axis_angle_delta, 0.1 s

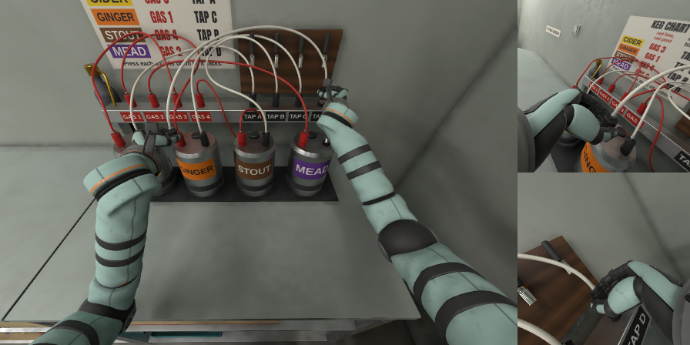R 803 -206 298, 91 38 -12, 39 -92 3, 17, tips 13 24 105, 18 54 105, 3 54 105. L 576 203 286, 85 -41 -33, -44 -90 -2, 18, tips 12 -24 105, 18 -54 105, 4 -54 105. Base. Head 0 32. Camera 196 0 535, 71 0 -70, 0 -100 0

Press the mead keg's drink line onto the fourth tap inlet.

right position: 0.0 0.0 0.0; gripper: 0.2; thumb: 0.1 0.9 -0.2; index: 0.0 -0.6 -0.2; middle: 0.1 -0.3 -0.1
left position: 0.0 0.0 0.0; rotation: -0.67 -0.72 0.16 0.1; gripper: 0.2; thumb: 0.0 -1.3 -0.3; index: 0.0 0.8 -0.2; middle: 0.0 0.4 -0.2
base: 0.0 0.0 0.0
head: -0.1 0.0
